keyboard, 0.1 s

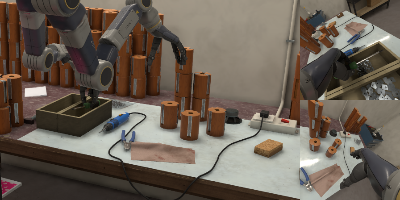R 69 377 1646, 0 100 0, 92 0 40, 96, tips 15 -12 123, 21 106 124, 4 106 125, -13 107 122, -28 104 102. L -234 631 1910, -10 97 -23, -92 0 40, 8, tips 15 -32 123, 16 -64 125, 7 -45 63, -10 -43 56, -22 -42 51. Camera 718, 1 30 95, 100 -4 0

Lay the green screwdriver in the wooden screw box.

L> f10 k1 j1 x8
